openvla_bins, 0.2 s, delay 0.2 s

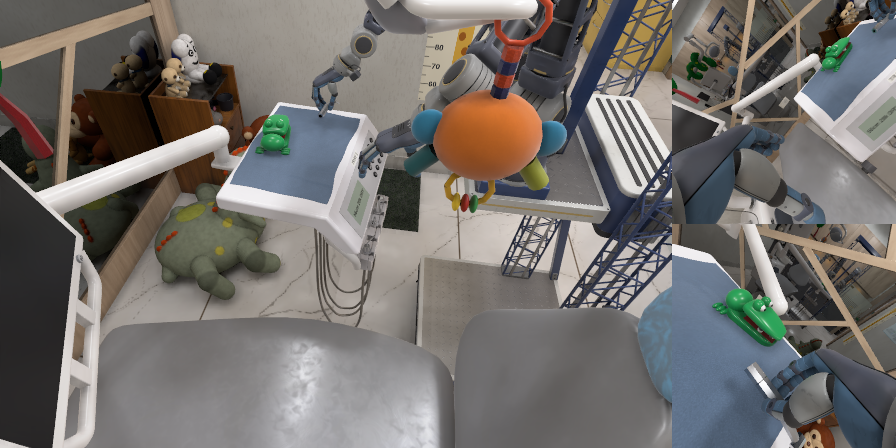R -36 -347 1253, -3 78 63, -99 -11 9, 12, tips 13 22 104, 18 47 105, 4 45 105, -11 41 102. L 104 -104 809, 0 68 73, 99 12 -11, 81, tips 13 10 103, 18 -89 104, 3 -89 105, -11 -90 102. Camera 1752, 0 -68 -73

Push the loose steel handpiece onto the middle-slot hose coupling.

134 115 139 137 118 130 0 128 128 128 128 128 128 128 128 128 128 128 128 128 128 128 128 128 128 255 128 128 128 128 128 128 128 128 128 128 128 128
